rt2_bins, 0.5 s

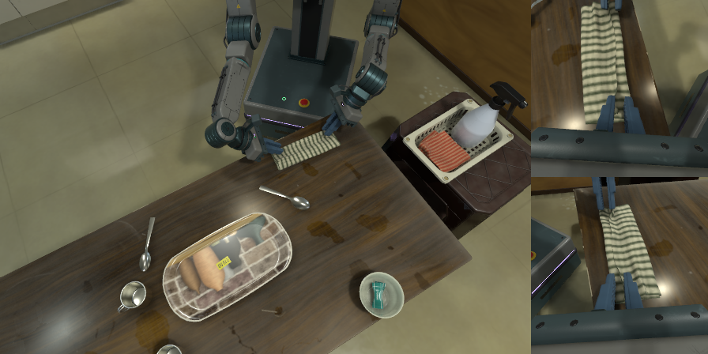R 591 34 523, -33 70 -63, 84 52 14, 12. L 484 172 526, 36 -40 -84, -87 -48 -14, 12. Camera 1104 171 1418, -41 -15 -90, -28 96 -3

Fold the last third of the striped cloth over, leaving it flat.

0 129 113 151 121 149 116 195 113 131 152 121 150 146 185
